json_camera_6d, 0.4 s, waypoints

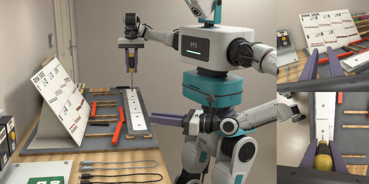R -34 -113 1632, 1 96 29, -100 0 5, 29. L 54 90 1115, -94 -8 33, 34 -27 90, 24. Base. Camera 531, -1 -96 -28
{"right": {"position": [-0.034, -0.113, 1.632], "rotation": [-0.045, 0.285, -0.957, -0.999, -0.002, 0.047], "gripper": 0.029}, "left": {"position": [0.054, 0.090, 1.115], "rotation": [-0.015, -0.960, -0.281, 0.338, -0.269, 0.902], "gripper": 0.024}, "base": [0.000, 0.000, 0.000]}

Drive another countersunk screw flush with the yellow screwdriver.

{"right": {"position": [-0.033, -0.112, 1.624], "rotation": [0.088, 0.283, -0.955, -0.996, 0.038, -0.080], "gripper": 0.019}, "left": {"position": [0.054, 0.090, 1.115], "rotation": [-0.014, -0.960, -0.280, 0.338, -0.268, 0.902], "gripper": 0.024}, "base": [0.000, 0.000, 0.000]}
